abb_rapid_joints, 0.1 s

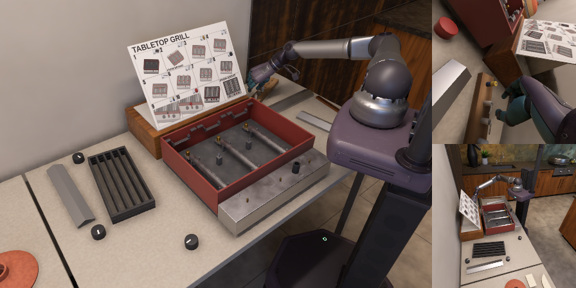R joints 82 96 75 75 -54 41 -99, 571 -318 73, 41 -22 -88, 47 88 0, 15, tips 15 26 124, 15 68 125, 6 44 74, -10 40 66, -21 39 59. Torso joints 786. Base. Camera 57 907 833, 39 -67 -64, -86 -51 1
MoveAbsJ [82.2,96.5,74.9,75.5,-54.1,41.0,-99.0], vmax, fine, tool0;
g_MoveTo 15.3;
Set_thumb [15.2,25.8,124.4];
Set_index [15.4,68.4,125.3];
Set_middle [5.8,43.6,74.2];
Set_ring [-9.8,40.4,65.9];
Set_little [-20.9,39.5,59.5];
Set_torso [785.7];
Set_base [0.0,0.0,0.0];

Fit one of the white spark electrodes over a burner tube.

MoveAbsJ [80.6,99.0,78.7,68.9,-50.6,53.4,-112.1], vmax, fine, tool0;
g_MoveTo 14.0;
Set_thumb [15.5,26.2,124.4];
Set_index [15.4,67.4,125.3];
Set_middle [5.7,43.6,74.2];
Set_ring [-9.9,40.5,65.2];
Set_little [-21.4,39.3,59.0];
Set_base [0.0,0.3,0.0];
